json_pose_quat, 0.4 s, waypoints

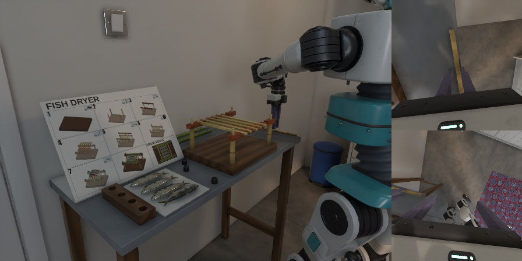R 340 -272 263, 0 0 -100, -77 -64 0, 128. L 561 13 32, -1 0 -100, 55 -84 -1, 25. Base. Camera -530 732 412, 92 -25 -31, -27 -96 0
{"right": {"position": [0.340, -0.272, 0.263], "rotation": [0.001, -0.906, 0.423, -0.001], "gripper": 0.128}, "left": {"position": [0.561, 0.013, 0.032], "rotation": [0.002, -0.958, -0.287, 0.006], "gripper": 0.025}, "base": [0.000, 0.000, 0.000]}

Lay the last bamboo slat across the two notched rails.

{"right": {"rotation": [0.001, -0.906, 0.423, 0.000]}, "left": {"position": [0.567, 0.013, 0.015], "rotation": [-0.003, -0.957, -0.291, -0.001]}}
